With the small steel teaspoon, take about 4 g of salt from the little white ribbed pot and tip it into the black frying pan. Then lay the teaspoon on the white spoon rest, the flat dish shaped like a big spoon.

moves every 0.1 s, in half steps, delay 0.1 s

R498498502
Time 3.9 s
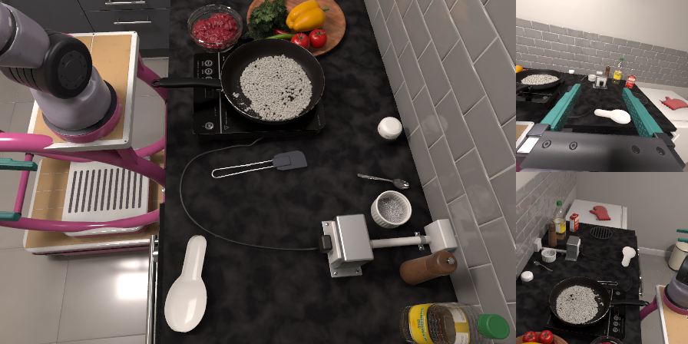C565 R409630301600507499500493400080e375537328

Re507502494
Re518502486
Re525504481
Re527506480
Re528506478
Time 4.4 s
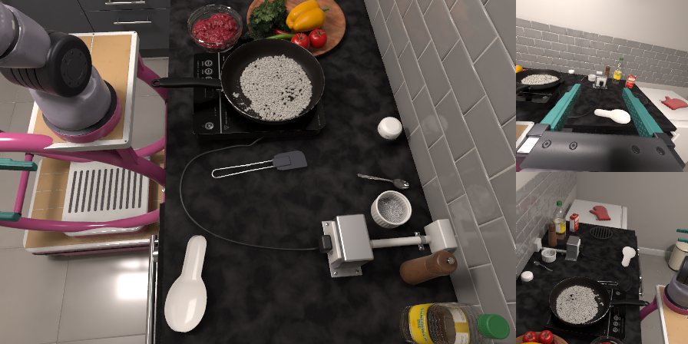C565 R409630301600507499499493400080e378538326

Re526506478
hold
hold
hold
R511512496505498505500
R526526487512496510500
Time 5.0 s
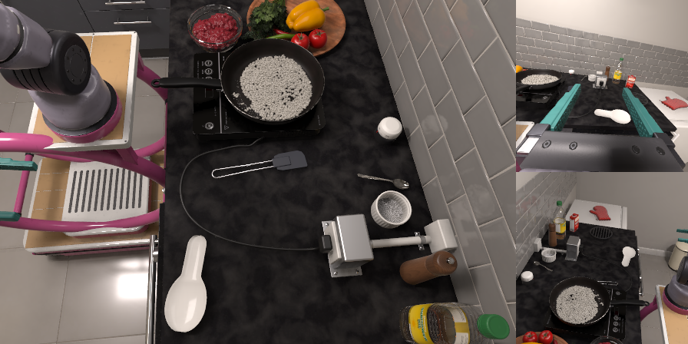C565 R409630301600507499499493400080e383539322

R545542479518494517500
R560554475523494522500e584520462
R577560478525496523500
R589560484524496526500
R594556491522498526500
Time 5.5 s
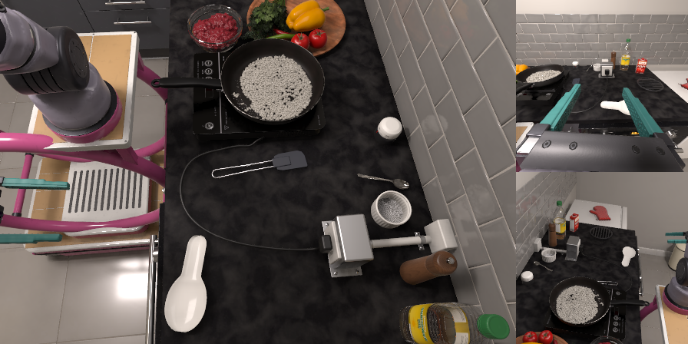C565 R423643295597522507504511401080e401543314

R596552499520500527500
R597546507517502525500
R600542512515502523496
R602536518512504520500e615516554
R602532522510504518489
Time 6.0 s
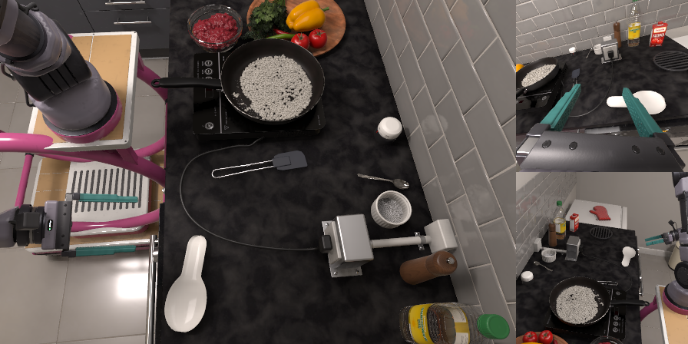C565 R450657295589543514500530405080e433548319

R601530526508504519500
R600526531506504517482
R601524535503506516500
R601522537503506514493
R602520539502506512500e574528603
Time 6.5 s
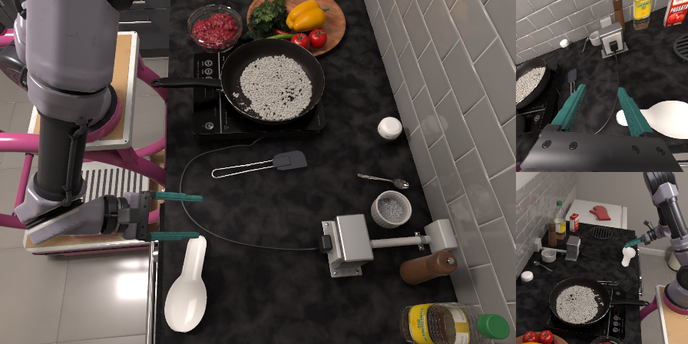C565 R478666302581556514491537408062e460552340

R600518539500506510493e569534606
R598518541498504509500e557534609
R599516543497504507493e548536607
R599516543495504505500
R599518545495504503494
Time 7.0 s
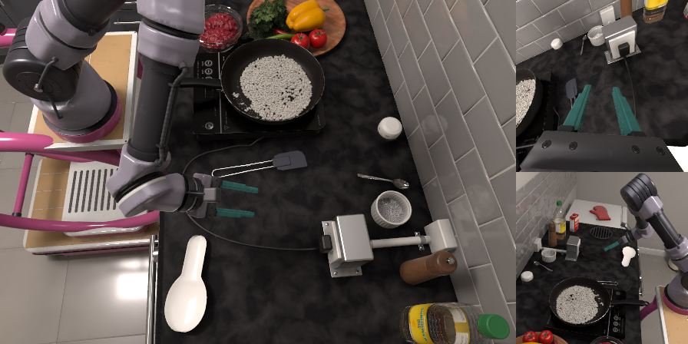C565 R506672312576564512483536408041e477561369

R599518545495504503500
R597518544492504502495
R597518546490504500500e520554598
R597520546490504500500e517560593
R597522544487504498500
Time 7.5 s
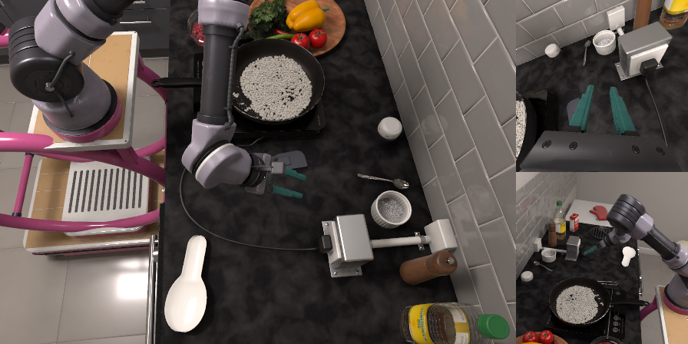C565 R534677324574567505480530407030e484573396

R596524542485504497500
R596528542483502497500
R596532540483502497500e509576565
R595536536481502496500e511584563
R590540533478502494500e509588555
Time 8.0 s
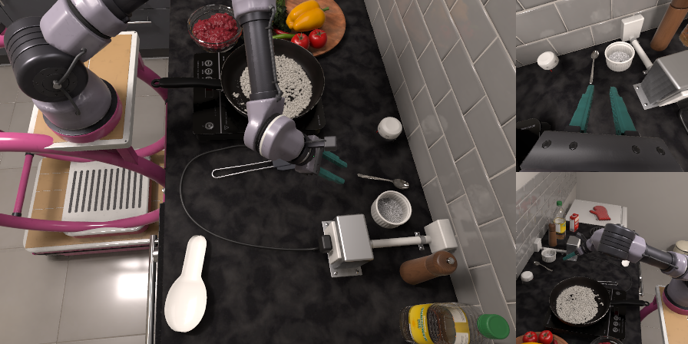C565 R561685335575566495478518404030e487591416

R581544526478502494500e509588545
R571542520481502496500e507584535
R551534512485502497500e505566524
R529522504489502498500e503544514
R512510498493502497500e501524506
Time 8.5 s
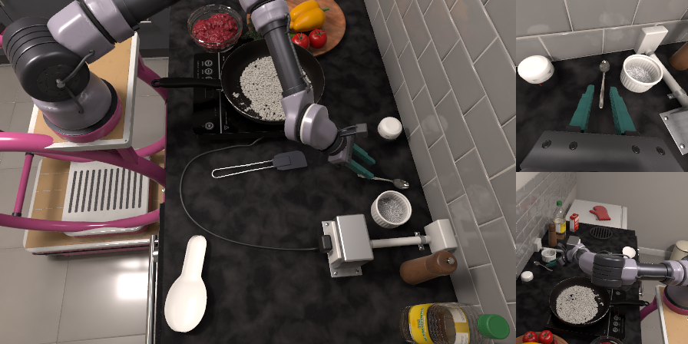C565 R583696343577561483477503403030e489612427

R502502498e500510502
Re500502500
hold
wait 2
R496494499
R496492499
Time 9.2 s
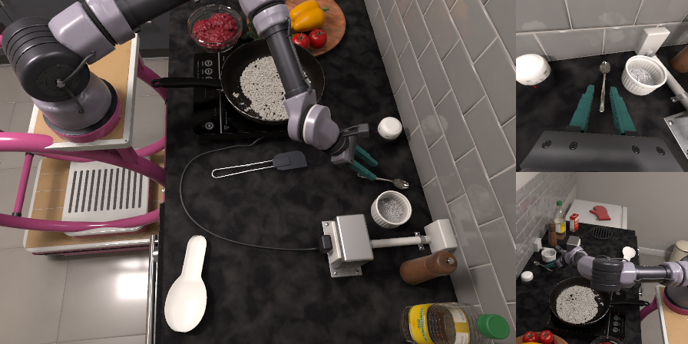C565 R584698343578560481476500403030e489615428

hold
hold
hold
R502506498500500500497
R505514495500502500495
R507520493
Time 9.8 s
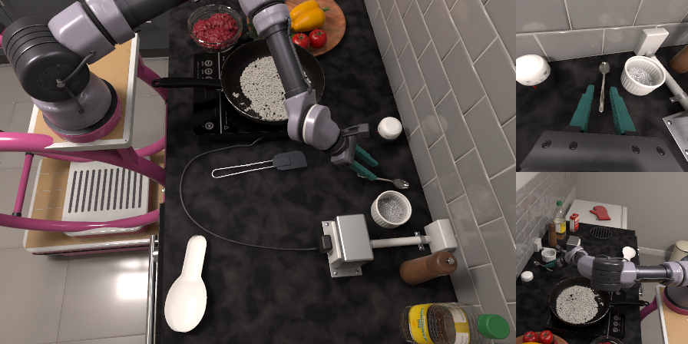C565 R584698342578560481476500403030e489615427

R505520495500502500500
R502518498
R500512500500502500497
R500508500
hold
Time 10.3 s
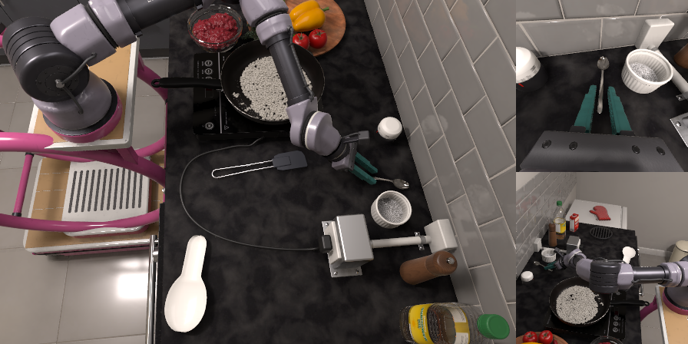C565 R586704341577560479474500403022e491619426

R498500500
R498498502500500500478
hold
hold
hold
